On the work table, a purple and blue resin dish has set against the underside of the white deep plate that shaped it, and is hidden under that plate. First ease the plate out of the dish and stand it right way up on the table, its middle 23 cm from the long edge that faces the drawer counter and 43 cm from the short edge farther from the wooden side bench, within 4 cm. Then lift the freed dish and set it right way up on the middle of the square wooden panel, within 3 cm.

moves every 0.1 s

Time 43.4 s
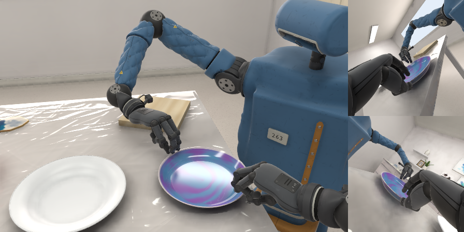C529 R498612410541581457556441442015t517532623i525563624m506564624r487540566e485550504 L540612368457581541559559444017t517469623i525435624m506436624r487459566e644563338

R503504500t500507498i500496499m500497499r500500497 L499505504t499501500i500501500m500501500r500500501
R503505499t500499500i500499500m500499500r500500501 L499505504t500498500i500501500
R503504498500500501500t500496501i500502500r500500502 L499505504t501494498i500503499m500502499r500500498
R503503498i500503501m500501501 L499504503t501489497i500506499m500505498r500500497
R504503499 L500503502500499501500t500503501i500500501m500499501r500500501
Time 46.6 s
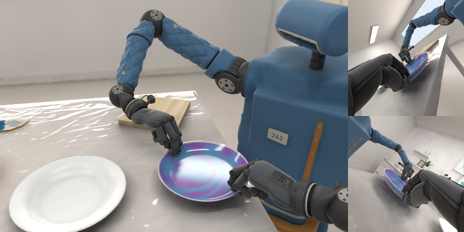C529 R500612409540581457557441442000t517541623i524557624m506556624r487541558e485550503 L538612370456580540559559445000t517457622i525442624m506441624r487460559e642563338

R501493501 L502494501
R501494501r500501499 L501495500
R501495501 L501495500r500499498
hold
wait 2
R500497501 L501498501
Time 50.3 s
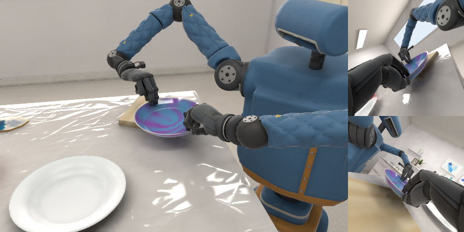C529 R482605467534581452548441435000t517541623i524557625m506556624r486543556e508543534 L514605423463581546551559437000t517457622i525442624m506441624r486458556e609560354

R494498522 L492498519500501501500
R494497522500501501500 L492498519500502500500
R494498522500501501500 L492498520
R494498522500502500500 L493498520500501500500e486508509
R495497521 L493499519500501501500
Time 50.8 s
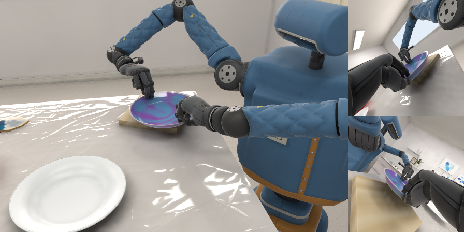C529 R478605478532581451546441434000t517541623i524557624m506556624r486543556e510543536 L509605433465581547549559436000t517457622i525442624m506441624r486458556e601561360

R495497520500501500500 L493500517500501501500
R496498519501501500500m500492496 L494499517e487507509
R497499518501501500500e497501499 L495500515500501500500e489510508
R497500516500501500500 L495500514e489510508
R497502515 L495500513500501500500e489509509
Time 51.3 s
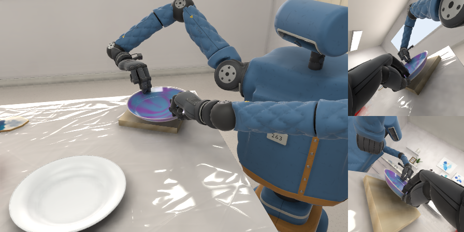C529 R475605489531581450544441432000t517541623i524557624m506556624r486543556e511544537 L505606444465581548547559435000t517457622i525442624m506441624r486458556e595565365

R497503514500501500500 L496502512e490509508
R497503513 L497502511500501501500e492510506
R498504512 L498504510e491509507
R498503510500501500500 L497503509e492508507
R498503509 L498503508500501500500e494507506
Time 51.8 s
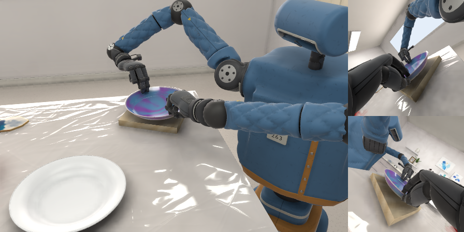C529 R473608496531581450543441432000t517541623i524556624m506556624r486543556e510547538 L502608450466581549546559434000t517457622i525442624m506441624r486458556e591570369

R499502507 L500503506e496506504
R500502506 L500503504e496507503
R500502504501501501500 L501502502e497508501
R501502502 L501502501e498508500
R502500502 L502501500e498506500
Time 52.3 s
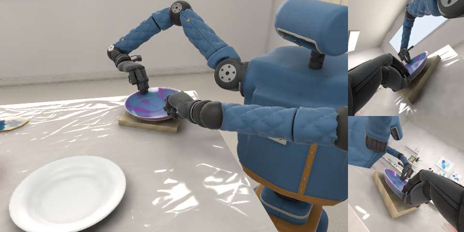C529 R472610498530581450543442431000t517541623i524556624m506556624r486543556e509548539 L501611453467580549545559433000t517457622i525442624m506441624r486458556e589573370

L502500500e499504500
R501498501 Le499501501
hold
hold
R501499501500500500500 L501500499
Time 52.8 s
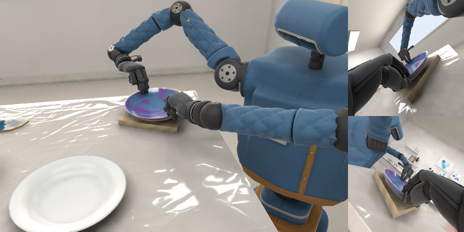C529 R472610499530581450543442431000t517541623i524556624m506556624r486543556e509548539 L501611453466580549545559434000t517457622i525442624m506441624r486458556e589574370

R501500500 Le498507500
R501501500 L502500499
R501501500 L502500499
R501502500 L502500499
R501502500 L501501499e499505500
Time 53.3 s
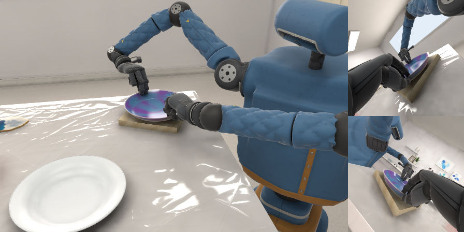C529 R472611498530581450543441431000t517541623i524556624m506556624r486543556e508549539 L501612452466580549545559434000t517457622i525442624m506441624r486458556e589576369

R501502500 Le498508500
R501503499 L501502500
R501504500
R501504500 L501502499
Rt501507497m500491495
hold
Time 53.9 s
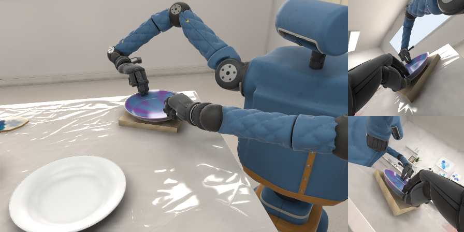C529 R472612498530581449543441431000t517542623i524557624m506556624r486543556e508549539 L501612452466580549545560434000t517456622i525441624m506441624r486458556e588578369

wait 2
Rt500505498i500496498m500493497 Lt501495499i500506499m500504499
Rt500502499i500499499m500498499 Lt500498500i500502500m500501500
Rt500499500i500501500m500501500 Lt500501500i500499500m500499500
Ri500501500m500501500 Lt500501500
R501502500t500498500i500501500m500501500 L501502500499500500500t500502499i500499499m500499499
Rt500497500i500501500m500501499 Lt500503500i500498500m500498500
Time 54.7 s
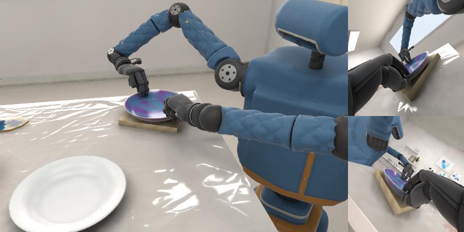C529 R472613498530581450543441431004t517540622i525560625m506560624r486543556e508549539 L500612452466580549545559433003t517458622i525438624m506438624r486458556e588578369

Rt500492501i500504500m500504500r500499502 Lt500508501i500496500m500496500r500501502
Rt500491501i500505500m500506500r500499505 Lt500510501i500496500m500495500r500501505
Rt500492501i500505500m500506501r500499505 Lt500509501i500496500m500496500r500502506
Rt500490502i500502500m500502501r500499505 Lt499510502i500499500m500500501r500501506
Rt499489502i500499500m500499500r500499505 Lt499511502i500501500m500503500r500500505
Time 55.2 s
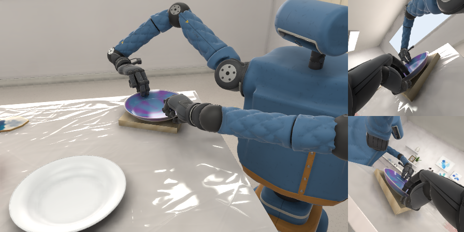C529 R472613498530581450543441431013t517536622i525566625m506567625r487542562e508549539 L501612452466581549545559433014t517464622i525433625m506433624r487460563e588577369

Rt499488502m500498500r500499504 Lt499512502i500502500m500503500r500500504
Rt499487502i500499500r500499503 Lt499513502
Rt499487502 Lt499513503
Rt499486503 Lt499513503
Rt499486503 Lt499514503
R501500501t499485503 L502501499t499515503
R500499502t499483503i500501500m500501500 L503500498t499517502i500499500m500499500
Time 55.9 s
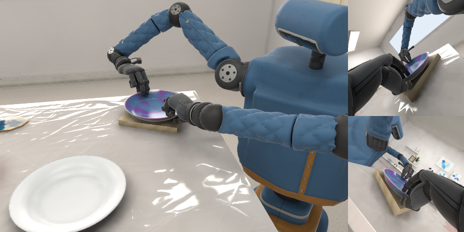C529 R472612498530581450543441431015t517533623i525564625m506565625r487540566e508549539 L501612452466580549545559433015t517467623i525435625m506435624r487460566e589577369

R499497503t499483502 L504498497t499517502
R499496504t499482502i500503500m500502500 L504497496t498518502i500498500m500498500
R499494505t499483501i500502500 L505496496t498516501
R498493506t499484501i500503500m500502500 L505494496t498516501i500497500m500497500
R497491507t499487500m500503500 L505492495t499513500i500497500m500497500
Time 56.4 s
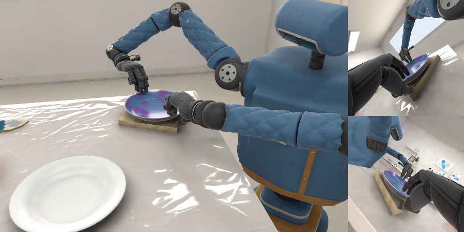C529 R470609500530581450543442431032t517519625i525567625m506567625r487540566e508549539 L502609450466581549545559433032t516482624i525433625m506433624r487460566e590575367

R497488508i500503500m500503500 L506489494t500509500i500497500m500497500
R497487507t500501499i500504500m500504500 L507486493t501496499i500496500m500496500
R498486506t501507499i500505500m500505500 L507486492t501493499i500495500m500495500
R498487504i500504500m500505500 L507487492
R497487503t500503500i500505500m500505500 L508487491t500498500i500495500m500495500
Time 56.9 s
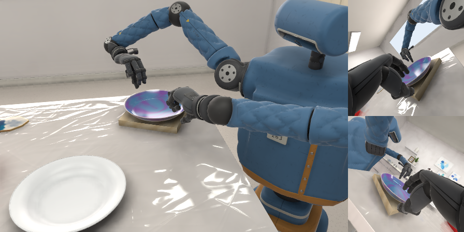C529 R468603504530581450543442431040t517517624i526573625m506574625r487540566e508548539 L505603446466581548545559433040t517483624i526427625m506427624r487460566e594570364

R498487502t500499500m500504500 L509488490t500501500m500496500
R498488502t500499500i500503500 L510488488i500497500
R499488502t500497500i500504500m500504500 L511488487t500504500i500496500m500496500
R500487502t500498500i500502500m500502500 L511487485t500502500i500498500m500498500
R500487501t500495500i500505500m500505500 L512486484t500505500i500495500m500495500
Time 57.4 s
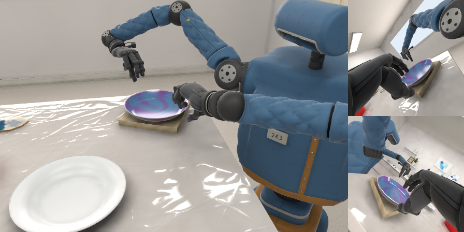C529 R466597505530581450543442431047t517515624i526579625m506579625r487540566e508547538 L509597439466581549545559433048t517485624i526421625m506421624r487460566e600566359

R500487501t500498500i500502500m500501500 L512486484t500502500i500498500m500498500
R499486502t500494500i501506500m500505500 L512486484t500506500i501494500m500494500
R498486502t500498500i500502500m500502500 L513487484t500502500i500498500m500498500
R499487501t500494500i501506500m500506500 L513487483t500506500i501494500m500494500
R499487500t500498500i500502500m500502500e499503501 L514488482t500502500i500498500m500498500
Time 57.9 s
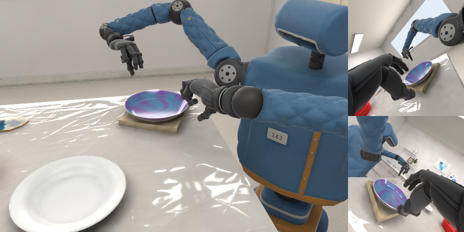C529 R465590506530581450543442431058t517509624i527585625m506584625r487540566e509546537 L516590429466581549545559433059t517491624i527415625m506415624r487460566e608562353

R499487500t500493500i501506500m500506500e499505503 L513489482t500507500i501494500m500494500
R499488500t500497500i500502500m500503500e498506503 L513489483t500503500i500498500m500498500
R499489501t500493500i501506500m500507500e498510507 L513488484t500507500i501494500m500494500
R498488501t500497500i500503500m500503500e498514510 L513488484t500503500i500497500m500497500
R499488501t500494500i501506500m500506500e498514509 L512488484t500506500i501494500m500494500e512501493
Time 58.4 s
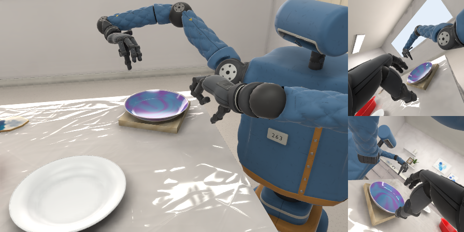C529 R463584506530581450543442431073t517502624i528592625m506592625r487540566e509550541 L522584419466581549545559433074t516498624i528408625m506408625r487460566e617560348

R500489500i500503500m500503500e499512507 L512489485t500503500i500497500m500497500
R500490499t500494500i501506500m500506500e497512506 L512491485t500506500i501494500m500494500
R499491499t500497500i500504500m500504500e496512505 L511491486t501503500i500497500m500497500
R500493500t500495500i501505500m500506500e496512504 L510493488t501505500i501495500m500494500
R501494500e497511504 L509493489m500496500
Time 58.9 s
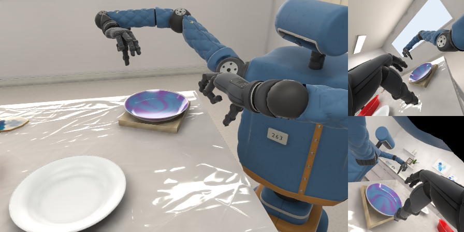C529 R462580506530581450543442431088t516495624i528599625m506599625r487540566e509556544 L527580411466581549545559433088t517506624i528401625m506402625r487460566e624560345

R501494500t501495499i500504499m500505500e497510503 L508494491t500505499i500496500m500494500
R501494500m500503500e496509502 L506494492t500502499m500497500
Rt500495499i500505499m500505500e497507501 L504496495t500505499i500496499m500495500
Rt500497499 L503497497
R502498500
